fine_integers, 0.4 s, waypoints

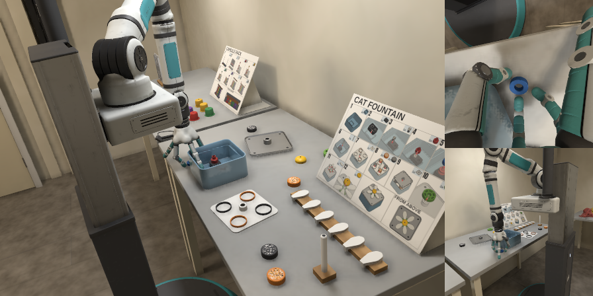R 265 224 17, 0 -6 -100, 95 31 -2, 46, tips 0 -31 147, 113 -36 129, 18 25 146, -18 25 147, -112 -36 130. Base. Camera -122 -983 686, 36 82 -45, 87 -46 -14
26549,22412,1675,18262,25155,-804,4595,0,-3113,14685,11264,-3645,12943,1824,2527,14647,-1807,2474,14709,-11205,-3647,12992,0,0,0

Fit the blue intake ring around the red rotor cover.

26549,22417,1673,18265,25164,-776,2627,0,-2137,14694,11210,-3636,13019,1194,1684,14648,-1197,1685,14632,-11357,-3683,12848,1,6,-1
